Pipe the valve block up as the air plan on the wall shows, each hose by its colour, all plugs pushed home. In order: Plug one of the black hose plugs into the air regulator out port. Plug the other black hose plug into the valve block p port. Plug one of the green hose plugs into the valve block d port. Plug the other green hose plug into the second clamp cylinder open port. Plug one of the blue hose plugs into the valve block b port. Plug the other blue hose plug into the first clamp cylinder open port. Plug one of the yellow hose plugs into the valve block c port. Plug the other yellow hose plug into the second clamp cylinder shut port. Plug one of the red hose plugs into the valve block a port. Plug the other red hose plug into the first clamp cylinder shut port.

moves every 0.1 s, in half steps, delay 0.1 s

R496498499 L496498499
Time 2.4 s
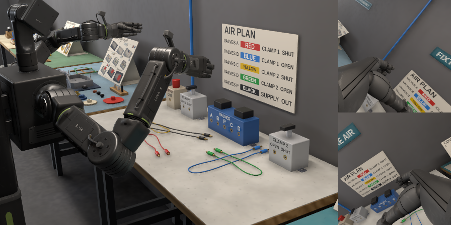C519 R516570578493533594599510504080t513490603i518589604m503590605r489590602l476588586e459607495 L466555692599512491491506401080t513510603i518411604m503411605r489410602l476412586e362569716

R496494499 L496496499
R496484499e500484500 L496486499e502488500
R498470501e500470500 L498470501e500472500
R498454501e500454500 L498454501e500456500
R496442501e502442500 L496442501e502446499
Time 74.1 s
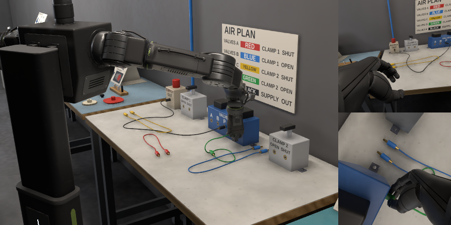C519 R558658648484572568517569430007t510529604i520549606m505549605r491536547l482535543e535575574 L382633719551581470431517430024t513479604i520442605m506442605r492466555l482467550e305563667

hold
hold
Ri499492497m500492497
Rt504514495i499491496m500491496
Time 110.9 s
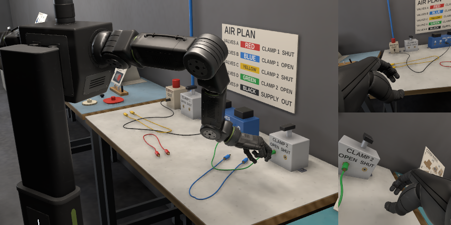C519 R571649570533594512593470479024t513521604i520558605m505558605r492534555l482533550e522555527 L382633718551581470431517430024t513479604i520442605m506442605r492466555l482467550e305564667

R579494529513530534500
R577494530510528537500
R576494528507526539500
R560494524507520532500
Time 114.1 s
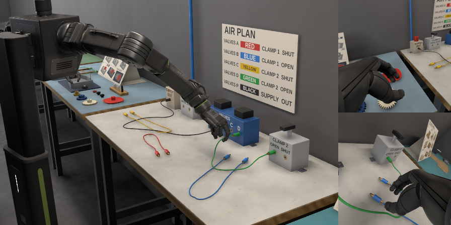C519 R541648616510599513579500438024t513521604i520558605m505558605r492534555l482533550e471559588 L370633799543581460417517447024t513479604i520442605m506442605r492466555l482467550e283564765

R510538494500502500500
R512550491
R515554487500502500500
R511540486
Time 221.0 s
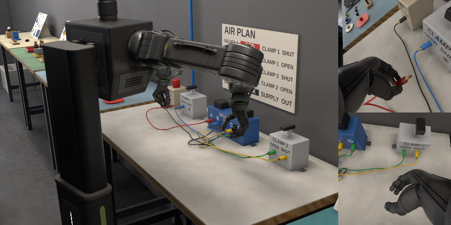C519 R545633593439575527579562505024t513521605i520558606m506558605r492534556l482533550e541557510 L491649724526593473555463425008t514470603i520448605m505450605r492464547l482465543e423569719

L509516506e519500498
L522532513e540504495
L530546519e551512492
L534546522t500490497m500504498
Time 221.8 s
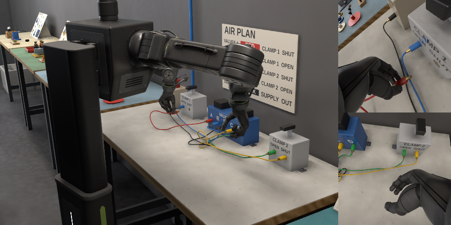C519 R545633594439575527579562505024t513521605i520558606m506558605r492534556l482533550e541557510 L497658728526593473555463425007t513469604i520448605m505450605r492464547l482465543e432572718

hold
Li499506498
L509498506500502498500i499505498m500503499
L527496515502504499500
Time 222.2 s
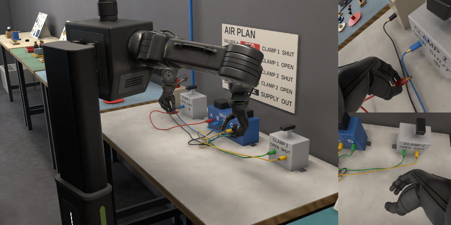C519 R545633593439575527579562505024t513521605i520558606m506558605r492534556l482533550e541557510 L497658728526593473555463425008t513470604i519449605m505450604r492464547l482465543e432572717

L541496520503506497500
L544496521
L539498519
L533498516500502498500
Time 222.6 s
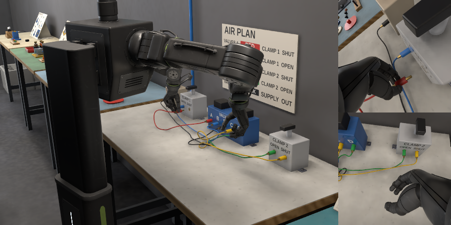C519 R545633593439575527579562505024t513521605i520558606m506558605r492534556l482533550e541557510 L504658732527593473553463424008t513470603i519448605m505450604r492464547l482465543e438573716

L525498514t501490497m500504499
L522498511t501492498
L518498510
L515498508
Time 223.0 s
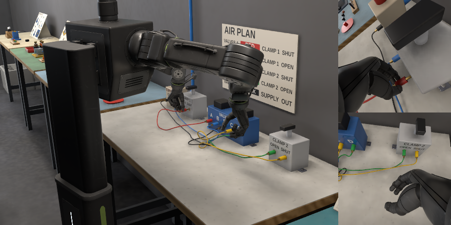C519 R545633593439575527579562505024t513521605i520558606m506558605r492534556l482533550e541557510 L509658734527592473552463423008t513470604i519448605m506450605r492464547l482465543e442575714

L511498507t501491497m500503499
hold
hold
Lt502489496i499506498m500504498
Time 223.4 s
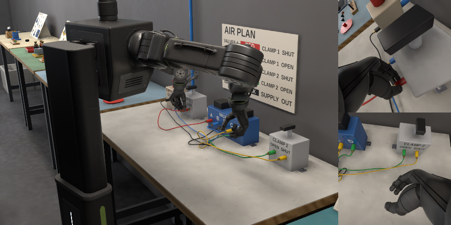C519 R545633593439575527579562505024t513521605i520558606m506558605r492534556l482533550e541557510 L510658735527593473552463423008t513470604i519448605m506450605r492464547l482465543e444575714

Lt502487495i499507498m500505498
hold
L502498500
L506498501i499508498
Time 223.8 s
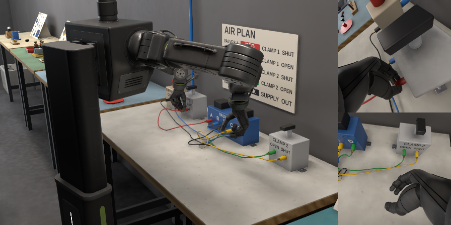C519 R545633593439575527579562505024t513521605i520558606m506558605r492534556l482533550e541557510 L510658735527593473552463423007t513469604i519448605m506450605r492464547l482465543e444575713

L509498504
L513498505
L515496506
hold
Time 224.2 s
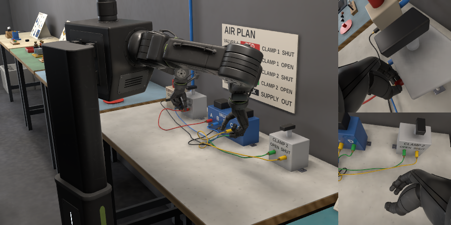C519 R545633593440575527579562505024t513521605i520558606m506558605r492534556l482533550e541557510 L511658735526593473552463423007t512469603i519448606m506449605r492464547l482465543e445576713

hold
hold
hold
L512498501t504487495i499509497m499507497
L516498500t504486494m499508496
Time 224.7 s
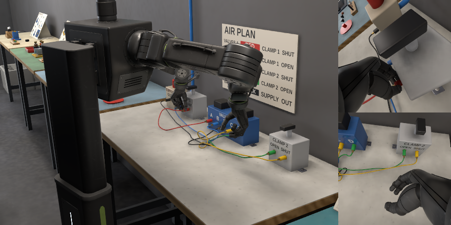C519 R544633593440575527579562505024t513521605i520558606m506558605r492534556l482533550e541558510 L511658735526593473552463423007t512469603i519448606m506449605r492464547l482465543e446576712

L520498501t504485494
L524496504
Lt503486495
hold
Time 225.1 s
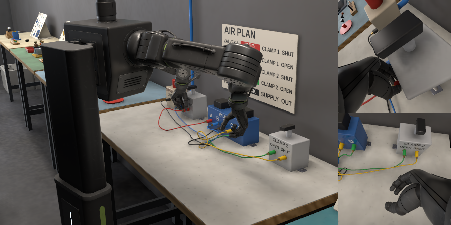C519 R544633593440575527579561505024t513521605i520558606m506558605r492534556l482533550e541558511 L513658736526593473552463423007t512468603i519447606m504449605r492464547l482465543e448576711

hold
hold
L508498500
L506498499
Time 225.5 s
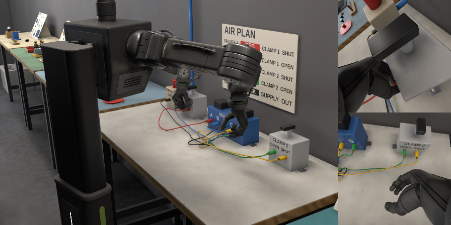C519 R544633594440575527579561505024t513521605i520558606m506558605r492534556l482533550e541558511 L513658736526593473553463423007t511467603i519447606m504448605r492464547l482465543e448576711

L502498499
L499498498
L496498499
L494498499e493492504
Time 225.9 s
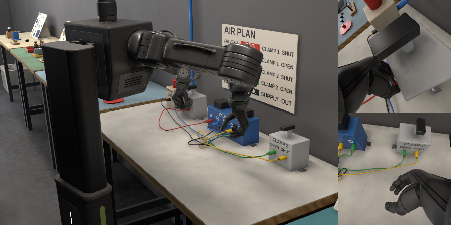C519 R545633594439575527579562505024t513521605i520558606m506558605r492534556l482533550e541558510 L513658736527593473552463423007t512468603i519447606m505449605r492464547l482465543e447576712

L494498499e497492503
hold
hold
Lt500492497i499507498m500505499
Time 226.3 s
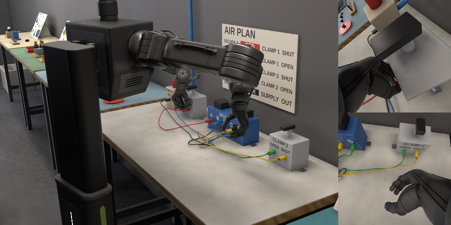C519 R545633593439575527579562505024t513521605i520558606m506558605r492534556l482533550e541557510 L512658736527593473552463423007t512468604i520448606m505449605r492464547l482465543e446575713

hold
Lm500505498
Lt500491497i499506498
hold
L495498497
hold
Lt500489496
Lt500488495i499508497m500506497
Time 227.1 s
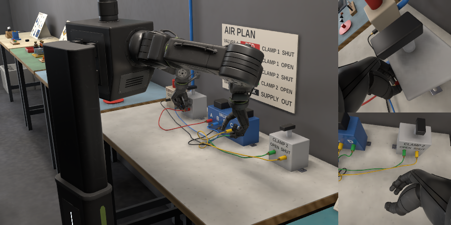C519 R545633593439575527579562505024t513521605i520558606m506558605r492534556l482533550e541557510 L512658736527593473552463423007t513468603i520448605m506449605r492464547l482465543e446575713

Lt500486494m500507497
Lt500486494i499509497
Lt500486494m499508497
Lt500493498i499505499m499504499
Lt500501500i499500500m501500500
Li500499500m500499500
Lt500501500i500498500m500498500
Lt500502500i500498500m500498500
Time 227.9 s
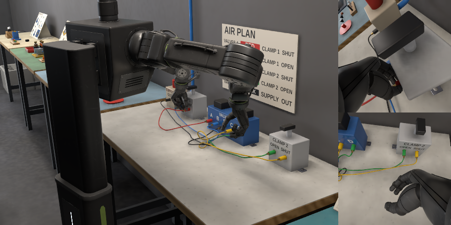C519 R545633593439575527579562505024t513521605i520558606m506558605r492534556l482533550e541557510 L512658735527593473552463423010t513470604i520446606m505448605r492464547l482465543e445575713

hold
hold
Lt500503501i500501500m500499500r500502502l501502502
L488486499t500503501r500503503l500501502
L468464497t500503501r500501503l500501505
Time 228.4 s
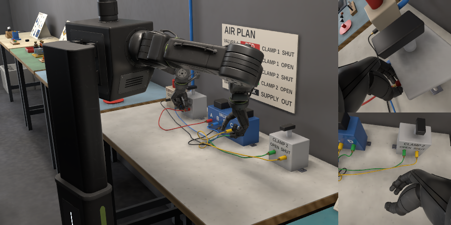C519 R545633593439575527579562505024t513521605i520558606m506558605r492534556l482533550e541557510 L511657735527593473552463423015t513474604i520445606m506446605r492466549l482466544e445574713

L443446491t500502500r500500506l500501503
L419440479r500500505e416454534
L403438465l500500501e406438531
L394438454t500501500r500500502l500500501e399434526
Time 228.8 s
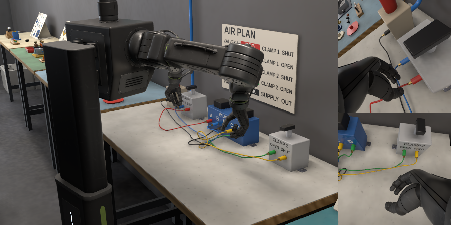C519 R545633593439575527579562505024t513521605i520558606m506558605r492534556l482533550e541557510 L501648733527593474552463423017t513475604i520446606m506446605r492466554l482467548e432567719

L390436445l500500501e401430518
L389434441l501500502e397442509
L391432437e393454501
Re503502503 L391432437e393458493
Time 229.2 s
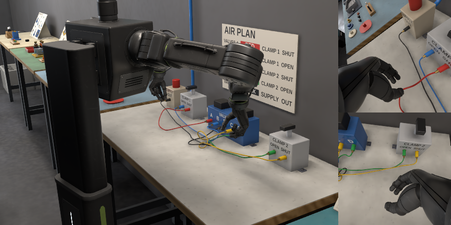C519 R545633593439575527579562505024t513521605i520558606m506558605r492534556l482533550e541557510 L483637724528593474552463423017t513476604i520446606m506446605r492466556l482467550e414557721

L410444448e416464489
L442464466
hold
hold
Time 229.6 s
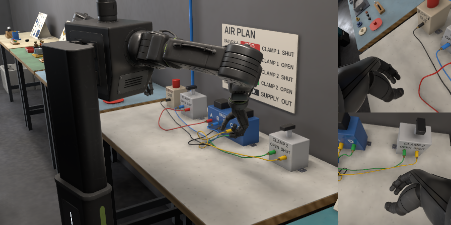C519 R544633593440575527579562505024t513521605i520558606m506558605r492534556l482533550e541558510 L471630717528592474552463423017t513476604i520446606m506446605r492466556l483467550e403552719

hold
hold
hold
hold
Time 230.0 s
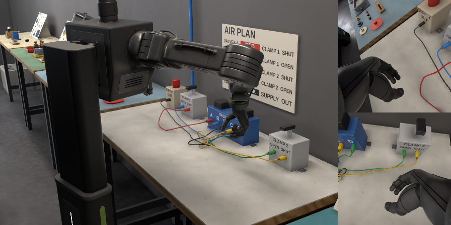C519 R545633594439575527579562505024t513521605i520558606m506558605r492534556l482533550e541558510 L471630717527593473552463423017t513476604i520446606m506446605r492466556l483467550e403552719

hold
hold
hold
hold
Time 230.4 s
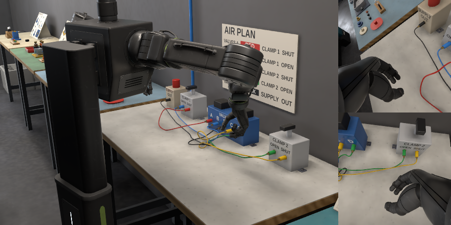C519 R545633594439575527579562505024t513521605i520558606m506558605r492534556l482533550e541558510 L471630717527593473552463423017t513476604i520446606m506446605r492466556l483467550e403552719

hold
hold
hold
hold
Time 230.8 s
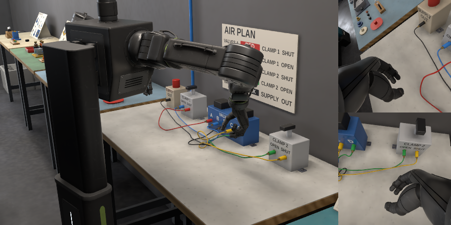C519 R545633594439575527579562505024t513521605i520558606m506558605r492534556l482533550e541558510 L471630717527593473552463423017t513476604i520446606m506446605r492466556l483467550e403552719

done
